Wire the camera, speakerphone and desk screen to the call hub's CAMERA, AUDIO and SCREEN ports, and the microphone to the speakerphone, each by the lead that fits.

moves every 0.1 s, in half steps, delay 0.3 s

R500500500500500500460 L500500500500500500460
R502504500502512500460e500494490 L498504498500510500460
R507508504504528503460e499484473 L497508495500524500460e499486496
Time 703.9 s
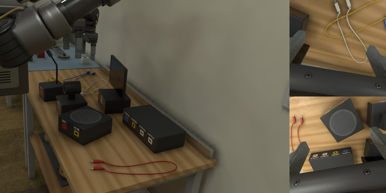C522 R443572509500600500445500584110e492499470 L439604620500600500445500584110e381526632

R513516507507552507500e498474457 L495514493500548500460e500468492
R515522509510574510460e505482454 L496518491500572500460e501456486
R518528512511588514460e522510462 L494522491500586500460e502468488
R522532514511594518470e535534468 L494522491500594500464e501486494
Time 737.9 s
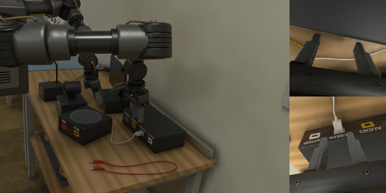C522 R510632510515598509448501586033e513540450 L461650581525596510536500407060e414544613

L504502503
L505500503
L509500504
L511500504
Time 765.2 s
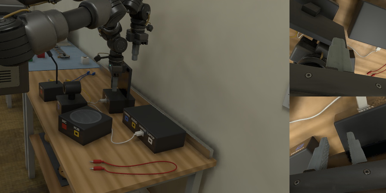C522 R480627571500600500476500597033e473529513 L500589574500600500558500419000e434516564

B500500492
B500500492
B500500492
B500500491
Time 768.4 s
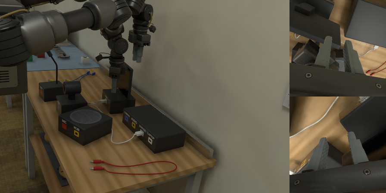C522 R480626564500600504511496599036e478529506 L503589571500600500556500417022e437516562

R490490467507596516500 L410510564500514500500
R491492466507596518500 L396510571500518500500
R492494466506598520500 L390510572500520500500
R496494467506596522500 L391516568500522502500
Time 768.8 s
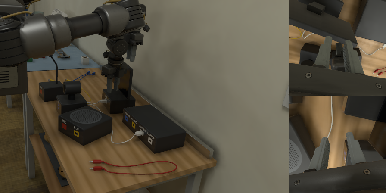C522 R479624557497599512573494568031e491531494 L493591577500600501552501415022e431511574

R501496464505596525500 L388522570500522502500
R503498466505594527500 L390528570498524502500e410506594
R506498469505594527500 L390530570498526502500e407514588
R508496469502596529500 L389536568500526502500e406530585
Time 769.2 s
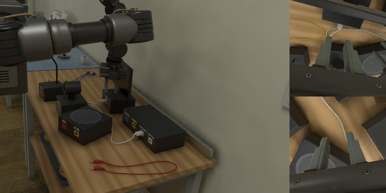C522 R478622550494598521600505504031e500537482 L470594593500600501539501408022e413504600

R508496469502594533500 L389542566500526500500e405536577
R510496469501592535500 L393546565500528500500e406536565
R514496468501592537500e519524436 L393548568500528502500e400550562
R516496471500590539500e517522436 L397546569500528502500e400552554
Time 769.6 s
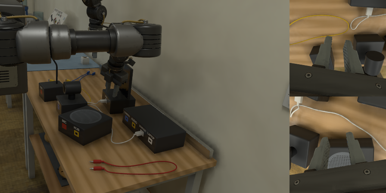C522 R479621543491595529577525441031e507544469 L447601607500600500521500402022e393507619

R518496469500590541500 L398546574500526500500
R516496469500590543500 L404544573502526500500
R516496469497588544500 L408546572502526500500
R520498469497588546500 L408548574500526500500e406556522
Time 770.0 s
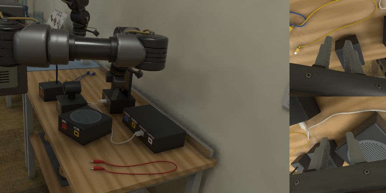C522 R482620537488592537515539409031e511549456 L425611622500600500500500400022e372517632

R522500472497586546500 L406550575500524500500
R522502474496586550500 L399550578500522500500
R519504475496584552500 L398548572502520500500e406556500
R521508476495582554500 L404544565502518500500e413554495
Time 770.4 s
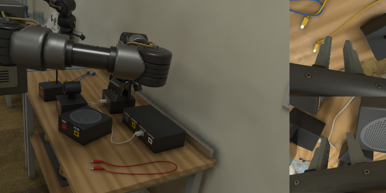C522 R486620530485588545446531422031e512555442 L405621638500600500482500402022e351527638

R521510476495580554500 L413544558502514502500e430550492
R521510476495580558500 L436546544502510500500
R519510475493576558500e490522449 L462542527500506500500
R520508480494568552500e490514457 L483530513e494518499
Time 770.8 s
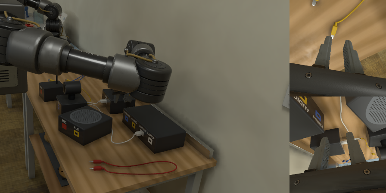C522 R491621525482583553405499470031e512562430 L384631652501600500468500405022e332538639

R516508483495556546500 L495518503e500516500
R511506486495542534500 L500508498
R508502489497528524500
R503502495500516512500
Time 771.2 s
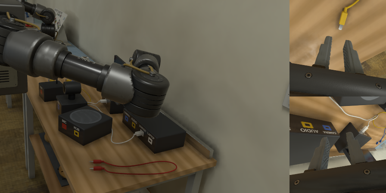C522 R495623521480578559410461521031e510567419 L377639658500600500465500407022e325544638

R500502498499504504500
hold
hold
R500500500500500500500
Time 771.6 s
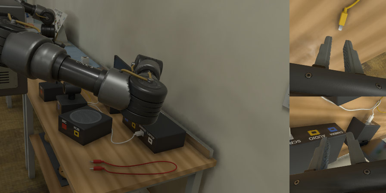C522 R496624519480576562423449537031e508569414 L377639657500600500465500406022e325545638

hold
L498504498
L498510498
L497524495500502500500
L497538495
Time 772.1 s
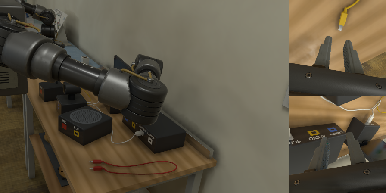C522 R496624519479576561422449537031e508569415 L377639657500600500465500406022e325545638

L497548495500504500500e509524504
L496552497
L496550499500502500500
L500542502
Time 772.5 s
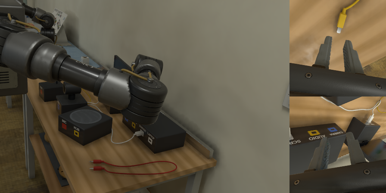C522 R496624519479576561422449537031e508569415 L377645657500600500464500407022e326547638

L500530500e504518499
L500520498
L498512498
hold
